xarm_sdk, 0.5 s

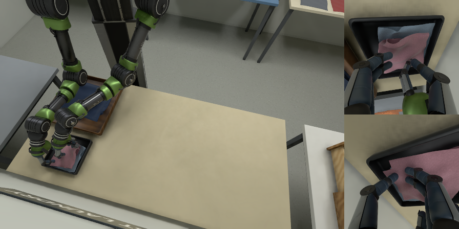R 609 -365 31, 19 11 -98, -82 56 -10, 13, tips 0 -16 145, 12 15 147, -12 14 147. L 582 -284 81, 5 -23 -97, 88 -44 15, 38, tips 0 28 145, 12 -27 147, -12 -27 147. Base. Camera 911 208 1016, -46 8 -88, 10 99 3
right.set_servo_cartesian([609.2, -365.2, 30.8, -174.1, 11.4, -122.8])
right.set_gripper_position(90)
right.move_thumb(0.0, -15.7, 145.2)
right.move_index(11.5, 15.1, 146.8)
right.move_middle(-11.5, 14.5, 146.6)
left.set_servo_cartesian([582.3, -283.9, 81.3, 171.0, 10.5, 61.8])
left.set_gripper_position(257)
left.move_thumb(0.0, 28.3, 145.5)
left.move_index(11.5, -26.9, 147.0)
left.move_middle(-11.5, -27.2, 146.6)
base.move(0.0, 0.0, 0.0)

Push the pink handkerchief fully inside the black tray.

right.set_servo_cartesian([609.3, -365.2, 30.4, -174.1, 11.4, -122.8])
right.set_gripper_position(93)
right.move_thumb(0.0, -15.6, 145.4)
right.move_index(11.5, 15.8, 146.5)
right.move_middle(-11.5, 14.5, 146.7)
left.set_servo_cartesian([570.2, -274.5, 79.1, 169.3, 9.9, 61.5])
left.set_gripper_position(264)
left.move_thumb(0.0, 28.7, 145.4)
left.move_index(11.5, -27.5, 146.9)
left.move_middle(-11.5, -27.9, 146.6)
base.move(0.0, -0.1, 0.0)
